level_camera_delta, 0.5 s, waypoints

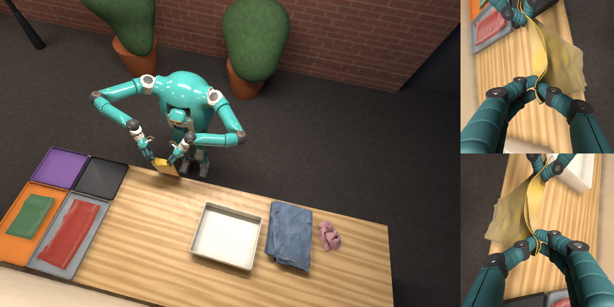R -414 1413 732, 37 78 -50, 0 -54 -84, 0, tips 0 -8 147, 12 4 147, -12 7 148. L -295 1418 708, -56 78 -29, 37 55 75, 0, tips 0 9 147, 12 -6 148, -12 -8 148. Base. Camera 2483, 5 87 48, 100 -5 0

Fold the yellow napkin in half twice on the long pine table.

R488518448499500500500t500529482i500481489m500474486 L488517447499500500501t500484492i500513494m500513494 B500500500
